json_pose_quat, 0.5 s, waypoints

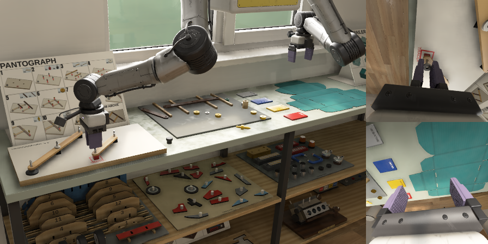R 165 -447 189, 0 0 -100, 0 -100 0, 94. L -45 607 76, 0 -1 -100, 100 0 0, 16. Base. Camera -1130 929 600, 80 -47 -38, -50 -87 2
{"right": {"position": [0.165, -0.447, 0.189], "rotation": [0.001, -1.000, -0.001, 0.001], "gripper": 0.094}, "left": {"position": [-0.045, 0.607, 0.076], "rotation": [0.002, 0.708, 0.706, -0.003], "gripper": 0.016}, "base": [0.000, 0.000, 0.000]}

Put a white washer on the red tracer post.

{"left": {"position": [-0.045, 0.605, 0.066], "gripper": 0.000}}
